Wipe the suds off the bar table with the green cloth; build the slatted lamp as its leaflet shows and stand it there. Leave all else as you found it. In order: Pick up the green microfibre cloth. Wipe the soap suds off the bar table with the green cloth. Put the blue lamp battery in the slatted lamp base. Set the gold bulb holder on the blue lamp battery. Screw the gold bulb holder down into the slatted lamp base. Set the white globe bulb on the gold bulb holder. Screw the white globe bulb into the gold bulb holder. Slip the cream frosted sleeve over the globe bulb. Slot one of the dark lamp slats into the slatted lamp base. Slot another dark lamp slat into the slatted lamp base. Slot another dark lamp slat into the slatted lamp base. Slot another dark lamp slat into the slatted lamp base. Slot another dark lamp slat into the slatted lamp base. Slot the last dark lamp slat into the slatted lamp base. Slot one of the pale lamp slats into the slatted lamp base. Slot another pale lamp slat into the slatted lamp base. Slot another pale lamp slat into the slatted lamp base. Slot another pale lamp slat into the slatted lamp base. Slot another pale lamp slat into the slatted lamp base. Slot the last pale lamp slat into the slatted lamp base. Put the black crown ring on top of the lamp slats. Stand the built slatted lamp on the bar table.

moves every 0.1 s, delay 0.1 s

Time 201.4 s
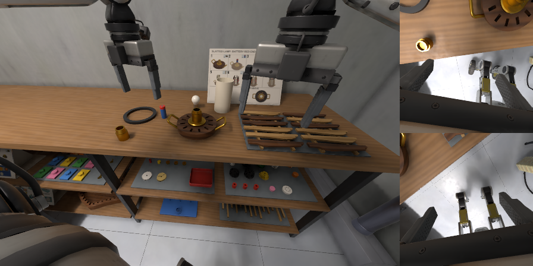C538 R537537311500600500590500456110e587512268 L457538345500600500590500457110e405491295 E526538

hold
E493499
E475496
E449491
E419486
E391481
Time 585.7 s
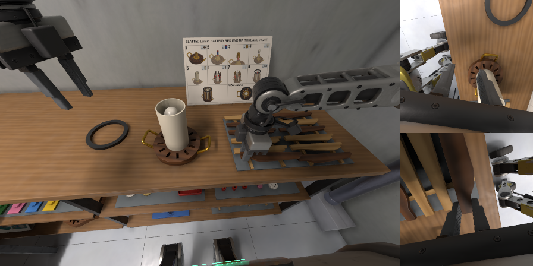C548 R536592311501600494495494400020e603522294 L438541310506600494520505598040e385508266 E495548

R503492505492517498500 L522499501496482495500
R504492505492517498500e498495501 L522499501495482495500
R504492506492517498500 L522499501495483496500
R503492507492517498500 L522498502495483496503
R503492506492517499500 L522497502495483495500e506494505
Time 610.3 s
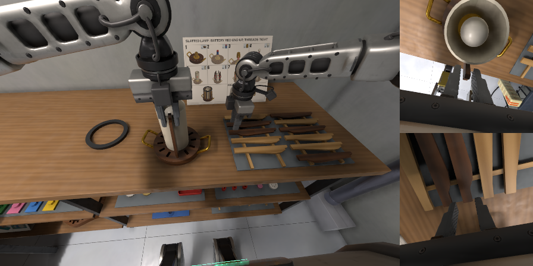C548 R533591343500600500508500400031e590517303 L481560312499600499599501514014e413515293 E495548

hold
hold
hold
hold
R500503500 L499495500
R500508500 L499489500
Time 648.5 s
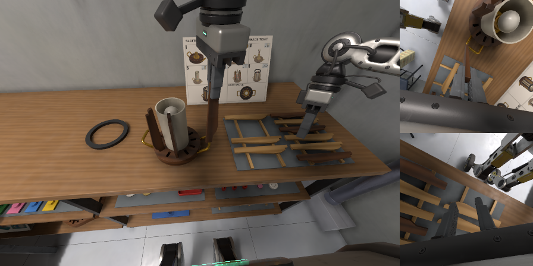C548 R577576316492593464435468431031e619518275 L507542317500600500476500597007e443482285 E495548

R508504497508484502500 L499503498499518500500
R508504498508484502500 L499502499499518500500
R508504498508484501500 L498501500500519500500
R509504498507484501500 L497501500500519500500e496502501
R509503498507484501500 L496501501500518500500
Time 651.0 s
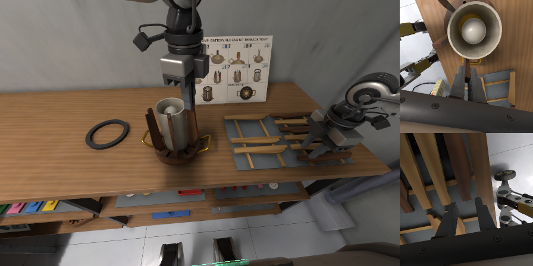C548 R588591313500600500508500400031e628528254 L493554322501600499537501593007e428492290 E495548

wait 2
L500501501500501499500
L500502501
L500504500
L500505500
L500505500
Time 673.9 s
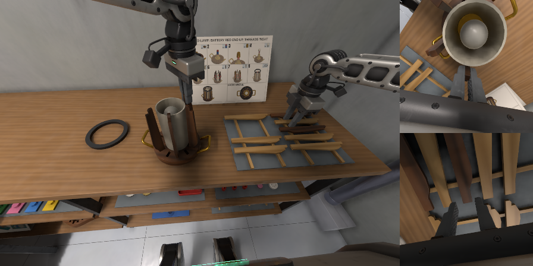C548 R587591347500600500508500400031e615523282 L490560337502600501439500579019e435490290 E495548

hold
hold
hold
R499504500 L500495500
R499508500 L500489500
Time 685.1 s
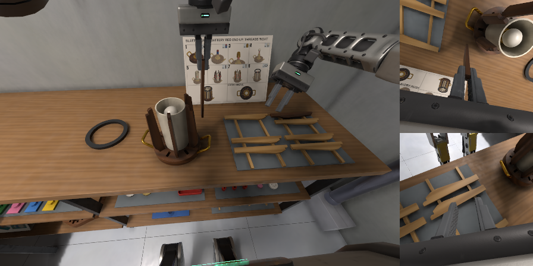C548 R562570342459575448409465521031e595522301 L498540350500600500401500486007e458493291 E495548

R509500508508483502500 L469503518
R509500508508484502500 L467504514
R509501508508484501500 L467503509
R509503508508484501500 L467504503
R508504508508484501500 L471505497
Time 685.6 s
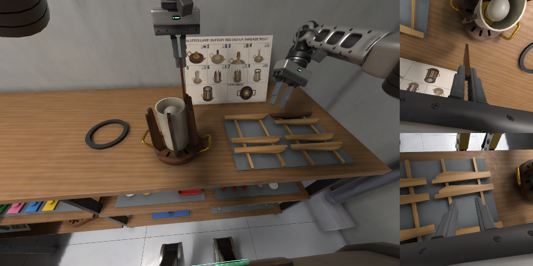C548 R566570346471581449408461490031e590521303 L483542358500600500401500486007e451495293 E495548

R508504508508484501500 L485508484
R509504509508484502500 L498511472
R509504509508484502500 L503512470
R509505509508483501500 L503512475
R509505510508483501500 L503512484
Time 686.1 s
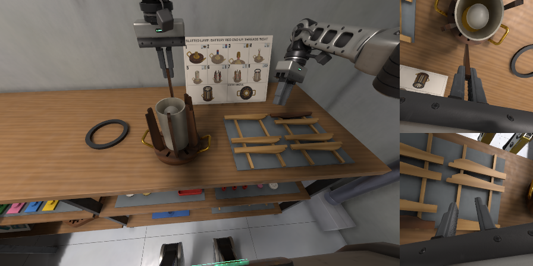C548 R571573351485588455419463454031e587521305 L476548347500600501401500486007e434486288 E495548

R509505509508484502500 L502510491
R509505509508484502500 L501506496
R508504509508484501500e502495498
R507504509508484501500
R508504510508484502500
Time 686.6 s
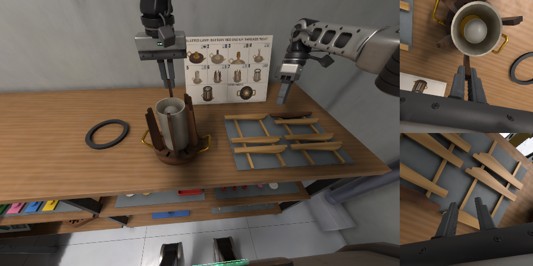C548 R576575356494593465437469429031e588519304 L477551343500600500401500486007e433486287 E495548

R508505510508484502500
R507505509508484501500
R507504509508484501500
R508503509508484502500
R508503509508484502500
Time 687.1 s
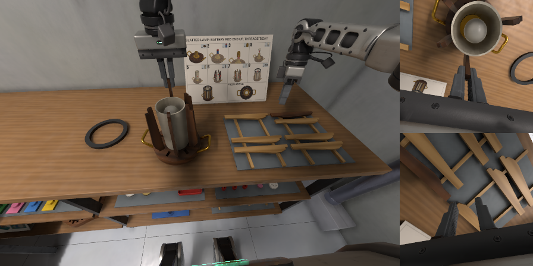C548 R580577362500598479465481408031e592518302 L477551343500600500401500486007e433486287 E495548

R507504509508484501500
R507504510508484501500
R507504510508484502500
R507504510508484502500
R506506509507485501500
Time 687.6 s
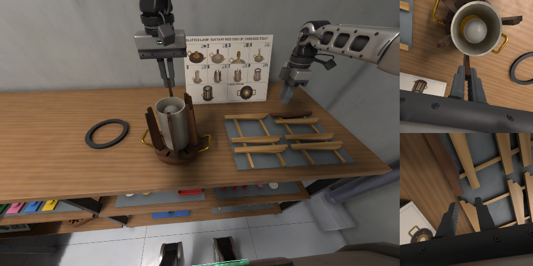C548 R584579367501600493493493401031e596519300 L477551343500600500401500486007e433486287 E495548

R504516506505491501500
R502525502
R501524500500499500500
R500517499
R499509499
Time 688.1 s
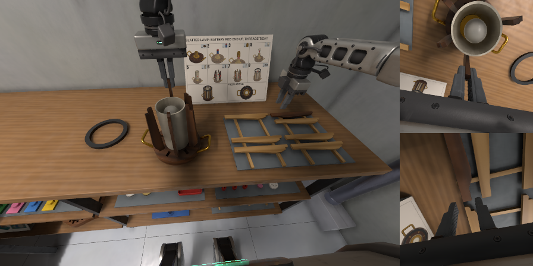C548 R585588369500600500508500400031e598523299 L477551343500600500401500486007e433486287 E495548

hold
hold
hold
L499501499
L498503498
L497503498501500499500
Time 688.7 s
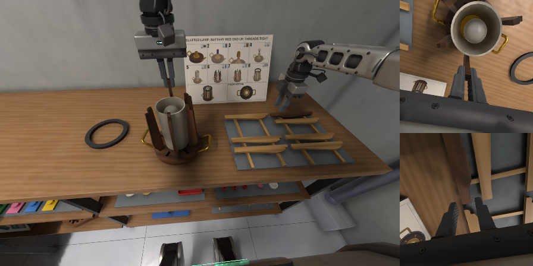C548 R585590369500600500508500400031e598524299 L477551343500600500401500486007e433486287 E495548

L497502499
hold
hold
L500501500
hold
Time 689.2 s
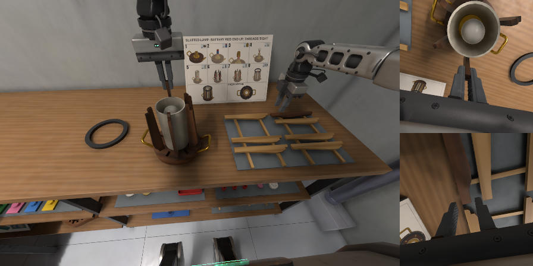C548 R585590369500600500508500400031e598524299 L476552343501600501401501486007e431486286 E495548

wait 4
L500501500
L500503500
L500504500
L500504499
L500504499
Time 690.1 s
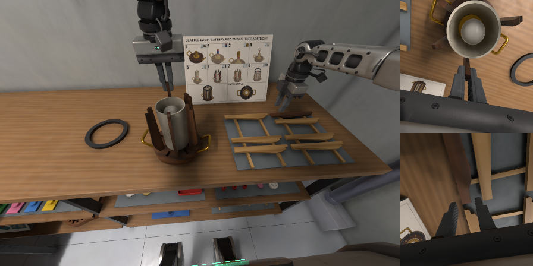C548 R585590369500600500508500400031e598524299 L476553343501600501401501486007e431486287 E495548

L500504500
L500504500
L500505500
L500505500
L500505500
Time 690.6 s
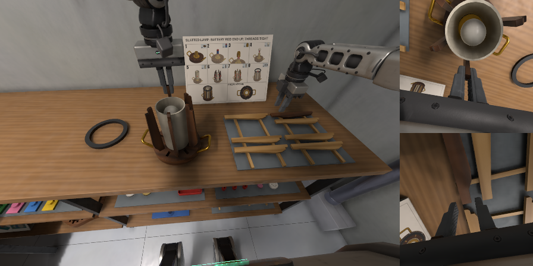C548 R585590369500600500508500400031e598524299 L476556342501600501401501486007e430487287 E495548

L500505500
L500505500
L500505500
L501505500e496505504
L501504500
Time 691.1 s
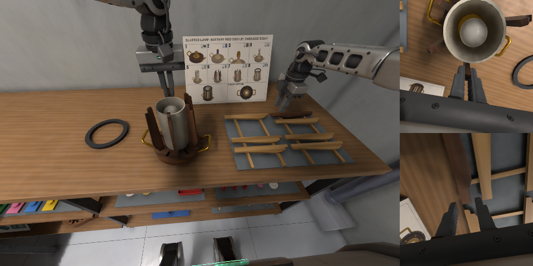C548 R585590369500600500508500400031e598524299 L476559343501600501401501486007e430489288 E495548

L500504500
hold
L500500500
hold
hold
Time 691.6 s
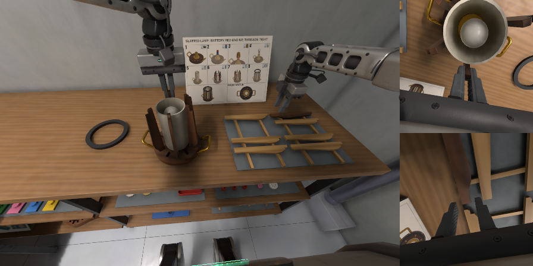C548 R585591369500600500508500400031e598524299 L476559343501600501401501486007e429489289 E495548

R500499500
hold
hold
L500500500500500500514
L500500500500500500507
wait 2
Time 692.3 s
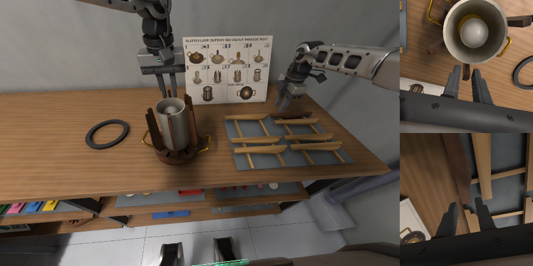C548 R585591369500600500508500400031e598524299 L476559343501600501401501486020e429489289 E495548

hold
hold
R499504501 L500495500
R499508501 L500489500
R498513502 L500482500
R498516502 L500478500
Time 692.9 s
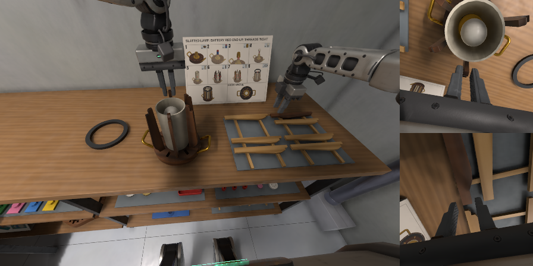C548 R585593369500600500508500400031e598525299 L476556342501600501401501486014e429489288 E495548

R498517501 L500475501
R500516501 L500477500
R500513500 L500486500
R499510500
R499505500 L500500500
